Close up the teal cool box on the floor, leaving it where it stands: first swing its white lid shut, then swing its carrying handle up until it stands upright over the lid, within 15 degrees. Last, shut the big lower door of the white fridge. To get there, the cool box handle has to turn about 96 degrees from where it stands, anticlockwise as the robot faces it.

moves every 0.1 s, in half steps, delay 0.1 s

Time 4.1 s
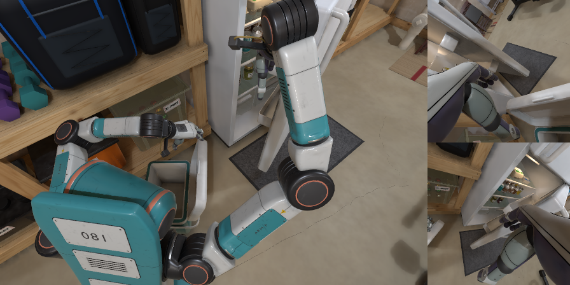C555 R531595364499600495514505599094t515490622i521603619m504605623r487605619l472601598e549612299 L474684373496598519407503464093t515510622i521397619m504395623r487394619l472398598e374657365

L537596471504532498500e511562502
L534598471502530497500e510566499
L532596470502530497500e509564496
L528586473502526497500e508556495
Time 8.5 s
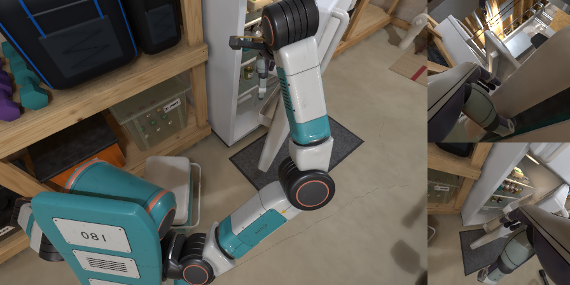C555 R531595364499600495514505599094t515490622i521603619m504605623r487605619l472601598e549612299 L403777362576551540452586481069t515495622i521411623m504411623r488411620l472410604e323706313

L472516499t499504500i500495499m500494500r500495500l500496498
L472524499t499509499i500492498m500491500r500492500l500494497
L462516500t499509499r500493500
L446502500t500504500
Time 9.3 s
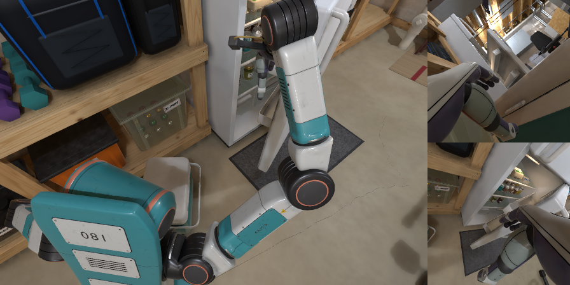C555 R530595364499600495514505599094t515490622i521603619m504605623r487605619l472601598e549612300 L383778363574555540449584480086t515504622i521403621m504402623r488402620l472404601e319701310

L557438537497502536500t500499500i499500500m500501500l500498499
L575454534498502538500t500496500i500503501m500502500r500503500l500499500
L584464531498502538500t500485499i500511502m500508500r500505500l500503502e498472518
L590470529498502538500t500500499i500503501m500503500r500501500l500497499e507486530
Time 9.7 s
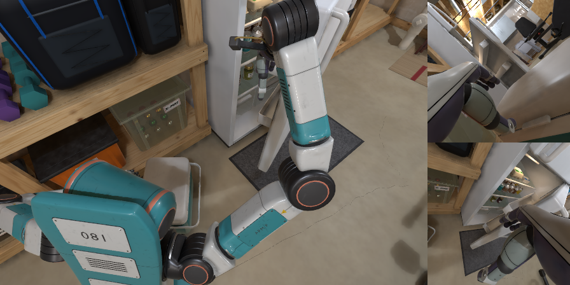C555 R531595364499600495514505599094t515490622i521603619m504605623r487605619l472601598e549612299 L393766370558572538429567480077t515497623i521407622m504405623r488404620l472403601e313687309

R500498500 L595474525496500537500t500501499i500501500m500504500r500503500l500499499e516502538
L599478523496500537500t500500499i500502500r500505500l500501500
L603482519496500537500t501484499i500511501m500505500r500507500l500505503
L606488515496500537500t500501500i500502500m500502500r500500499l500498499
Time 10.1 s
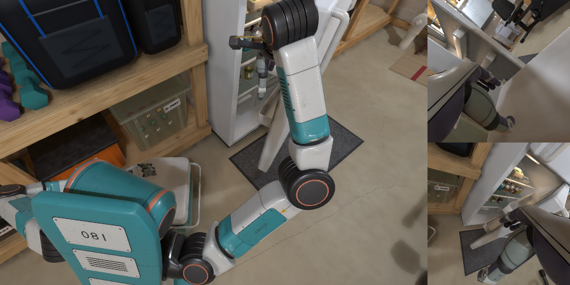C555 R531595364499600495514505599094t515490622i521603619m504605623r487605619l472601598e549612299 L413761376535587535412543479066t515492622i521413623m504410623r488409620l472404601e317687318

L606496515496500537500t500503500i500500499m500504500r500501500l500499500
R500500500 L608502512496500537500t499505500i500495500m500501500r500504500l500502501
R498498499 L609508510495500539500t500488498i500504500m500505499r500507500l501506503
L611514507495498539500t500501500i500501500m500503500r500502500l500501500
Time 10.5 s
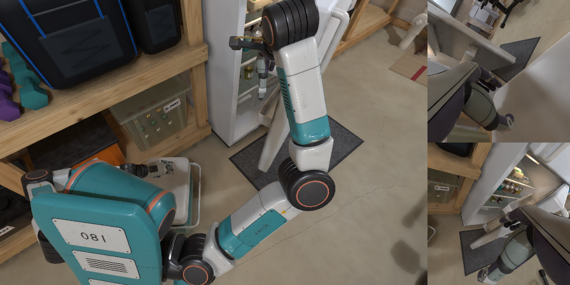C555 R531595364499600495514505599094t515490622i521603619m504605623r487605619l472601598e549612299 L436760378509594532404516478059t515489622i521416623m504414623r488412620l472405602e334694337

L611522502496498537500t500500501i500502500m500504500r500502500l500501501
R501500498 L610528497496498537500t500503501i500501500r500502500l500503501e657516568
R502500497 L607536493493498538500t501489498i500504500m500504499l500507503e665510552
L605544489493498538500t500502500i500498500m500501500r500501500l501500500e667512530
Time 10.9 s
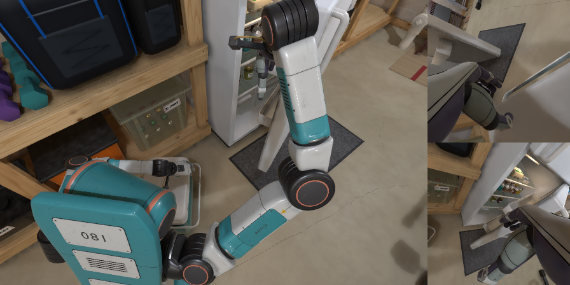C555 R531595364499600495514505599094t515490622i521603619m504605623r487605619l472601598e549612299 L459766379480594528404487477054t515487622i521418623m504419623r488417620l472409603e365700355

L597554484494496536500t500502500i500499500m500499500r500501500l500501500e665518507
R498498499 L585564480494496536500t500493499i500503500m500502500l500503501
L568576476492496535500t500502500i500497500m500499500l500501500e645540458
L554584472492494533500t500503500i500500499l500501500e628558433
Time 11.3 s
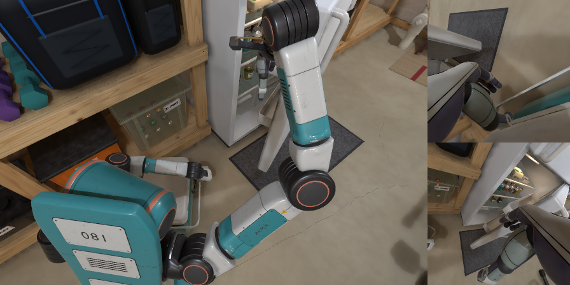C555 R531595364499600495514505599094t515490622i521603619m504605623r487605619l472601598e549612299 L479778376453586521413458476049t515483622i521419623m504420623r488418620l472412605e402703357

L528582470492494528500t500496499i500501500m500501500l500503501e598562424
R500498500 L507572474495496523500t501482497i500508500m500505500l500504501e568552431
L498544485498498511500t500503500i500498500m500499500l500499500
R501500498 L500516493501500503500i500498499l500502500
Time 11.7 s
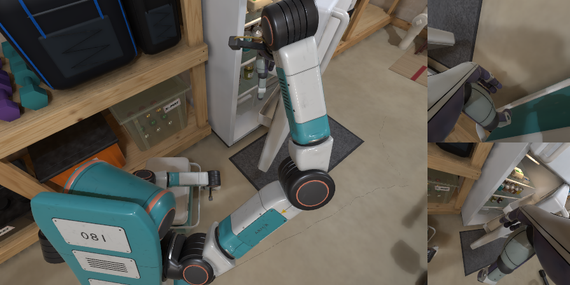C555 R530595364499600495513505599094t515490622i521603619m504605623r487605619l472601598e549612300 L485794370434574514426438475041t516477621i521421623m504421623r488418620l472415606e425715342

L500502500
hold
R503502502t500502500i500499501m500498500r500498500l500499501 L497504501i500503500m500502500r500502500l500496499
R517522518500508507500t500501500i500499500m500499500r500496500l500498501 L481520500t500499500i500502500m500500501r500503500l500498500
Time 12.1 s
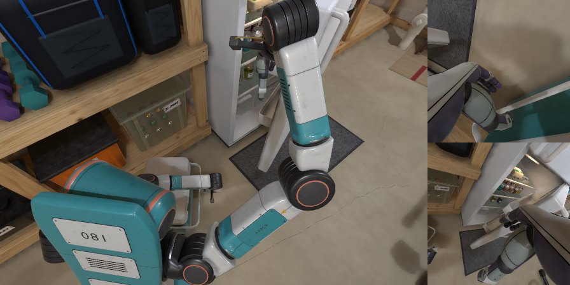C555 R531595364499600495514505599094t515490622i521603619m504605623r487605619l472601598e549612299 L486796369433573514427437475052t515486622i521419622m504419623r488418620l472417606e426716340

R536544536502518513500t500506501i500497501m500498500r500494500l500496502 L466536502t500496500i500504500m500501500l500502501
R548562548502522515500t500501500i500499500r500499500l500499500 L460542504t500501500i500501500m500501500l500496499
R552568549503524518500t500504500i500496501m500495500r500498500l500499501 L463538503t500498501i500502501m500504500r500502500l500498499
R556574543503526518500t500505500i500494502m500493500r500495500l500497502 L467534503t500495500i500504500m500507500r500506500l500501500
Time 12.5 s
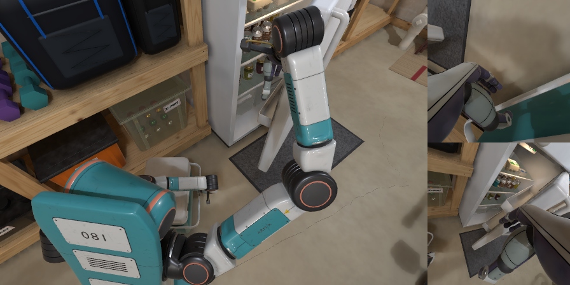C555 R537604371491600496524506597094t515494623i521601620m504603623r488600620l472598600e554618300 L480803370433573514427437475048t515484622i521423622m504420623r488421620l472416606e422719340

R557580542503528518500t500509500i500492502m500490500r500491500l500494503e534548486 L472530504t500491500i500508500m500510500r500509500l501507502
R555580536505526519500t500510500m500489500r500490500l501494503 L484516500t500491500i500510500m500511500r500510500
R556580532506526518500t500510500i500493502m500489500r500490500l501493503 L494504499t500493500i500511500m500511500r500510500l500506501
R557584526507526516500t500510500i500492501m500489500r500490500l501492503 Lt500492500i500511499m500511500r500511500l500507501
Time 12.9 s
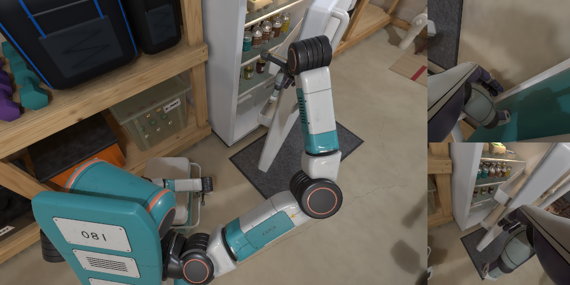C555 R549622380476597502542509590076t515502622i521593622m504592623r488592620l472593603e561630298 L474809370433573514427437475032t515477622i521430623m504431623r488430620l473419606e418722339

R554586526507524516500t500508500i500490501m500489500r500489500l500491503 Lt500491500i500506499m500505500r500501500l500509501
R552586527508524517500t500506499i500489500m500489500r500489500l500491503 L499498502t500490500i500504500m500500499r500499499l500510501
R551586524508524517500t500505500i500489500m500495500r500490500l500490502 L497492501t500496500m500499499l500511500
R551588520508524517500t500505500i500489500m500495500l500490502e520542468 L499464502499498497500t500496500l500511500
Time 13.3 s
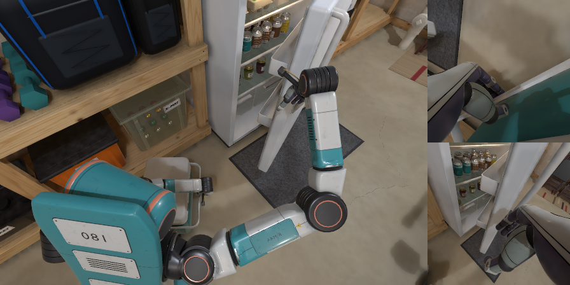C555 R561641387465593512557511581052t515513622i521582623m504578623r488578620l472583606e568642293 L474809370433573514426437475013t515467622i521440622m504437623r488433620l472429608e418722339

R552588518509526515500t500507500i500490500m500494500r500494500l500489501e517538468 L499434502498496496500t500500499i500499500r500501500l500508500
R551586517509526515500t500508500m500491500r500494500l500495500e513540471 L493416500497496493500t500496498i500502500m500503499
R552590518509524515500t500508500i500494500m500495500r500494500l500496500e513540471 L486410501496496491500t501492497i500504499m500504499r500502499
R551588517512524515500t500509500i500496500m500495500l500497500e511532474 L477406500495496490500t501490497i500505499r500503499l501503500
